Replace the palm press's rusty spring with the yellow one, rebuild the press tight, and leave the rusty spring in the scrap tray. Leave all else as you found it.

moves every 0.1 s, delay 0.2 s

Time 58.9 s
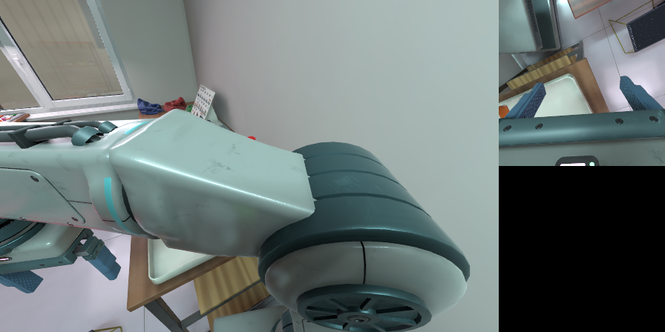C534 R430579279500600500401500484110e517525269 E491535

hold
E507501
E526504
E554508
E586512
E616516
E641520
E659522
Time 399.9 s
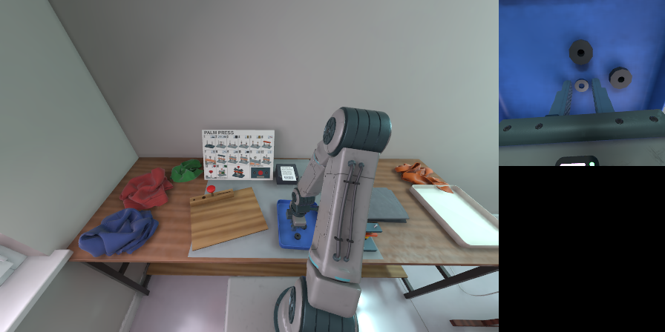C541 R554687350500600500499500400029e555544324 E500542

hold
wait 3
R500490500
R500478501
R501466501
R503460500e498476465
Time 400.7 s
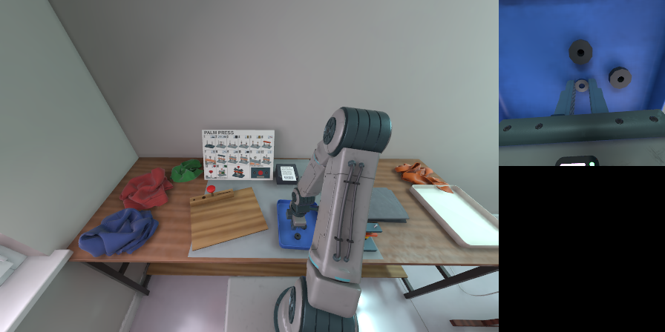C541 R554686350500600500499500400019e555543323 E500542

R509460498
R515463495
R525468493
R533471492
R537474492
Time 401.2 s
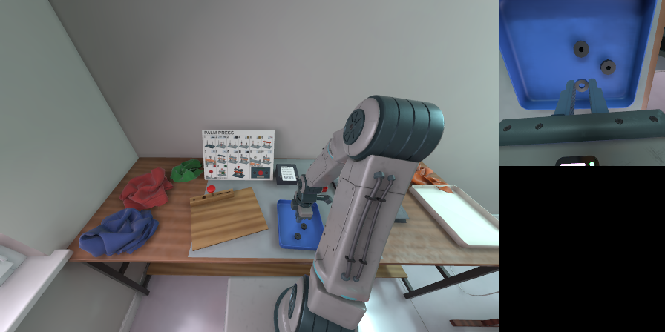C541 R557668349500600500499500400019e556532306 E500542

R539475492
R538476492
R537477492
R538480493
R540484493
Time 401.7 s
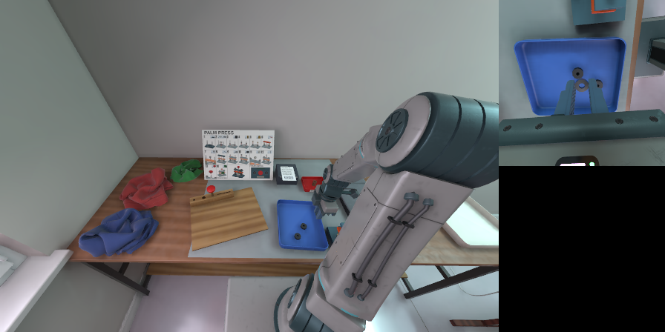C541 R575654345499600500499500400019e559527292 E500542

R542491492
R544497490
R544501489
R544500490
R545500491
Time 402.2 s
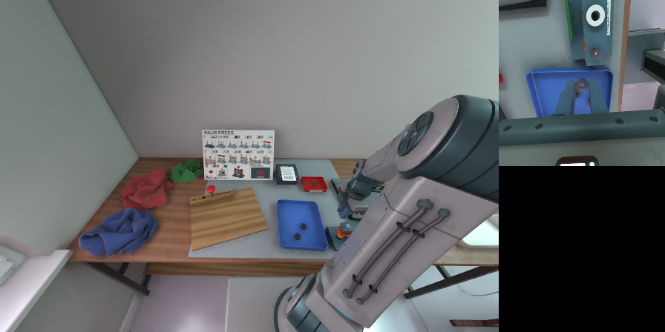C541 R596647341499600500499500400019e563527288 E500542

R545499492
R545501492
R544501492
R535501493
R523500495
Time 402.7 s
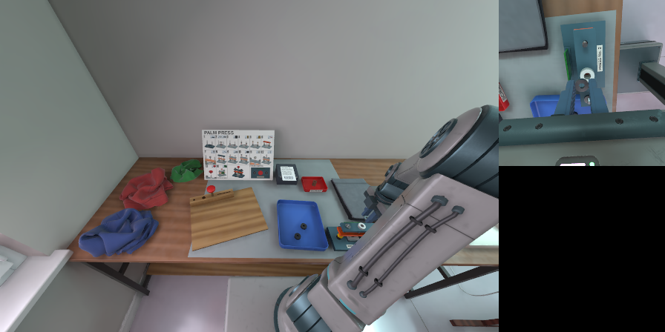C541 R619647337499600500499500400019e573531289 E500542

R511499497
hold
hold
hold
R499505501
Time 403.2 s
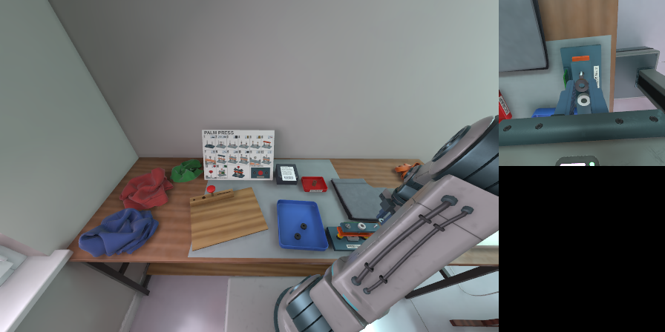C541 R630647335500600500499500400019e579533289 E500542

R499509501
R499512500
R500511500
R499510500
R499508500
